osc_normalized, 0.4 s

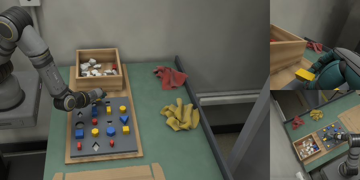R 435 -4 84, 16 55 -82, 93 20 32, 15, tips 13 19 104, 17 46 105, 4 47 105. Base. Camera 421 -851 897, 15 72 -67, 99 -16 5

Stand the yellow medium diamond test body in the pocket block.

[-0.054, -0.034, 0.034, -0.190, -0.212, 0.325, 0.99, 0.000, 0.000, 0.000, 0.000, 0.000, 0.000, 0.000, 0.000, 0.000, 0.000, 0.000, 0.000]
